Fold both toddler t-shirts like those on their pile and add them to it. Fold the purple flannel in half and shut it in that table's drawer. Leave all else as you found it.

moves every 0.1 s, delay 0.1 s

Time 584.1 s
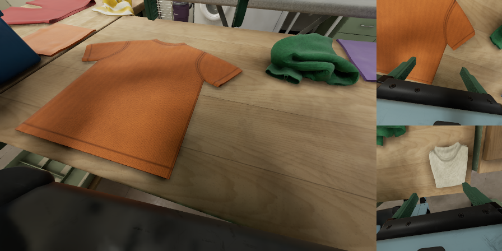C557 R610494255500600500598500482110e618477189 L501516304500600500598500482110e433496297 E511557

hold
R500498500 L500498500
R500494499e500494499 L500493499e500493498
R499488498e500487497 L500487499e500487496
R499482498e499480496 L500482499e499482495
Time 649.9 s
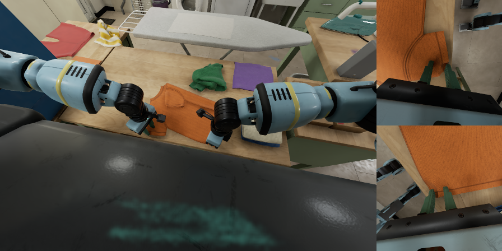C563 R526627295500600500546500589022e597545284 L456627308500600500454500411029e387538302 E511563

hold
R500503499499500500497 L500502500500500500497
hold
R501503500500500500497 L500502501500500500497
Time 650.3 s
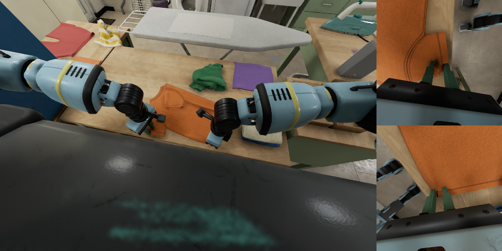C563 R526627295500600500546500589016e597545284 L456627308500600500454500411024e387538302 E511563

hold
R500503499499500500497 L499502500500500500497
R500503499499500500500
R500503500500500500497 L500502500500500501497
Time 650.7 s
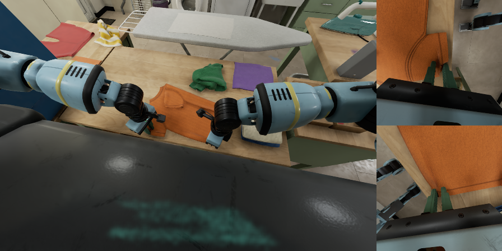C563 R526627295500600500546500589011e597545284 L456627308500600500454500411018e387538302 E511563

hold
R501503499499500500497 L500502501500500500497
hold
L499502500500500500497
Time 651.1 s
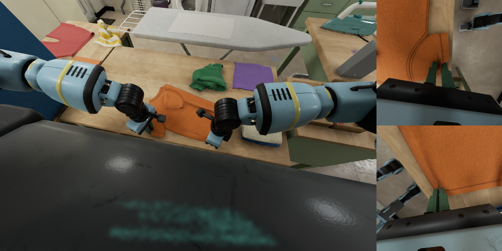C563 R526627295500600500546500589003e597545284 L456627308500600500454500411013e387538302 E511563

hold
L499502500500500500497
hold
L500502501500500500497
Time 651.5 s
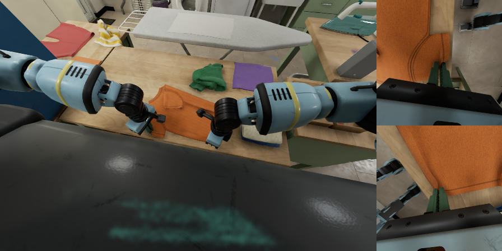C563 R526627295500600500546500589003e597545284 L456627308500600500454500411006e387538302 E511563

R501503500
hold
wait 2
R501501500500500500497 L500496502500499500505
R501498501500499500500 L501489504e500491500
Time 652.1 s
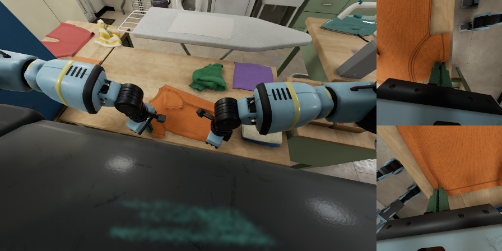C563 R526627295500600500546500589003e597545284 L456627308500600500454500411004e387538302 E511563

R501496501 L502482506
R501494502500499500505 L504480507500499501500
R501494502 L504481509
R501495502 L505483511
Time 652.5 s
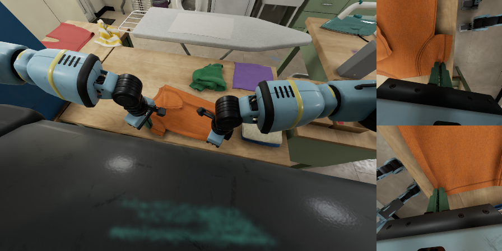C563 R527625296500600500545500590003e598544284 L457620311500600500455500410004e387534302 E511563

R501495502 L505485511
R501495503 L507485512
R501496503 L507487513
R502497503 L507489514
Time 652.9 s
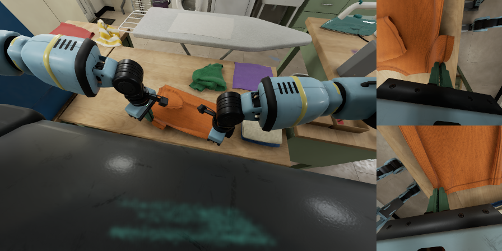C563 R527623297500600500545500590003e598542284 L460613316499600500456500410004e389531303 E511563

R502497504 L507491514
R502497504 L507492515
R502498504 L508493517e509493505
R502498505 L508494517
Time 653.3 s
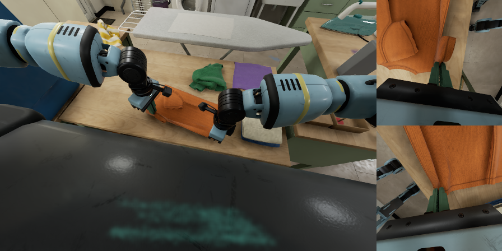C563 R528622299500600500545500589003e599541283 L463609322499600500456500410004e392529305 E511563

R503498505 L509496517
R503499505 L509497517
R502500504 L509498517
R502500503 L508500517
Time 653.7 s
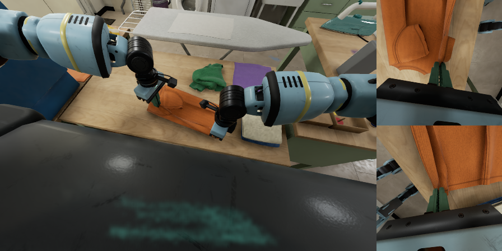C563 R529621301500600500545500589003e600541283 L466607330499600500456500410004e397528307 E511563

R502501503 L507504517
R502502504 L507506517
R502503504 L508509516
R502502504 L509511516e513504506
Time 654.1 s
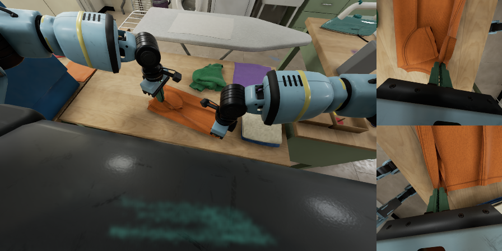C563 R530622302500600500545500589003e600541283 L470609338499600500456500410004e402529310 E511563

R501502503 L508512515e514504506
R501502503 L507511514
R501503503 L507512514
R501504503 L507514514
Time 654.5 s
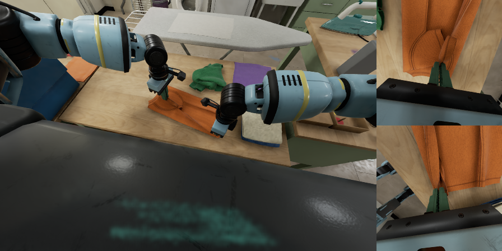C563 R530623304500600500545500590003e600542283 L473614344499600500456500410004e407532312 E511563

R502504503 L507516514
R502504503 L507517513
R501503502 L506515511
R500503502 L504512509
